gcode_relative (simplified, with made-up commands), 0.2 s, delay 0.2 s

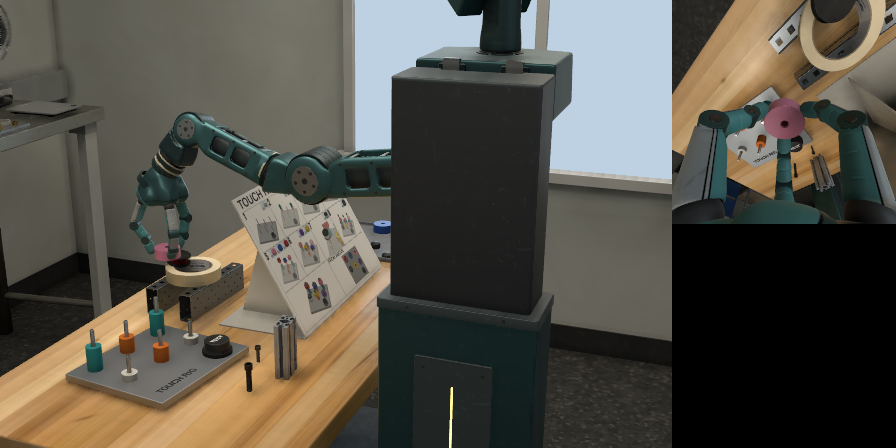R 103 659 170, 0 0 -100, 32 -95 0, 43, tips 0 -29 152, 26 15 152, -26 15 152. Base. Camera -1367 -340 780, 87 38 -31, 40 -92 -1

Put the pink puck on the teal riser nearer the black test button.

G91 G1 X0.0 Y0.0 Z0.0 A0.0 B0.0 C0.0 S28.9
M100 (base) -7.0 0.0 0.1
